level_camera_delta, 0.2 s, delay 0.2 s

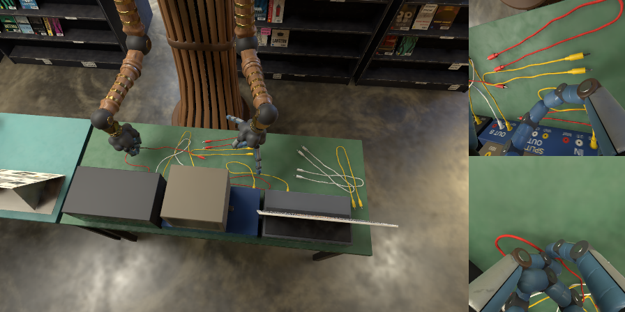R -504 1205 596, 13 99 4, 95 -14 28, 0, tips 0 15 156, 9 0 177, 0 -24 111, -10 0 176. L 5 1157 580, -33 94 2, 83 28 48, 0, tips 0 8 164, 146 0 158, 0 -9 164, -145 0 158. Base. Camera 2061, -2 91 41, 100 3 0

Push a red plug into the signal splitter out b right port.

R500500500t500504494i489500494m500498502r511500494 L496508503505471491501t500491493i493500506m500514490r508500506
